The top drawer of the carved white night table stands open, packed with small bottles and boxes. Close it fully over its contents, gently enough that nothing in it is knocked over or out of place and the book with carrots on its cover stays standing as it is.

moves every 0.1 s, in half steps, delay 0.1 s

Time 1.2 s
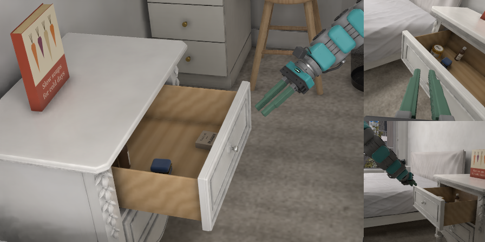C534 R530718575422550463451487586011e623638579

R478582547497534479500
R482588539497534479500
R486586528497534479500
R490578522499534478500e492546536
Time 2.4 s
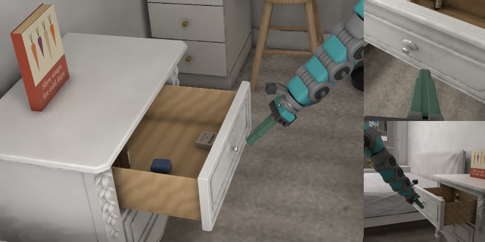C534 R524750587428569492489500599000e611652592

hold
hold
R502498499
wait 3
R493498503
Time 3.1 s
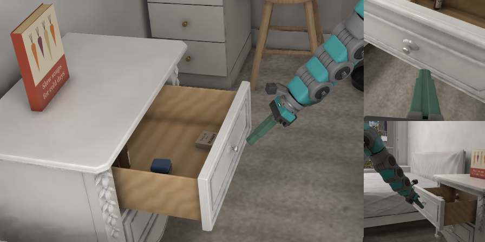C534 R524750587428569492489500599000e611652592

R483498506501502502500
R479498507
R475498509499502503500
R474496510
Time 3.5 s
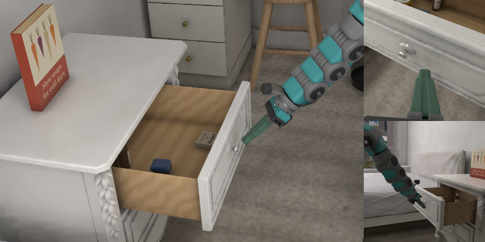C534 R521750588428569493490500599000e607652591

R474496510500502504500
R470498511500504504500
R462498513502504504500
R453498517500504504500
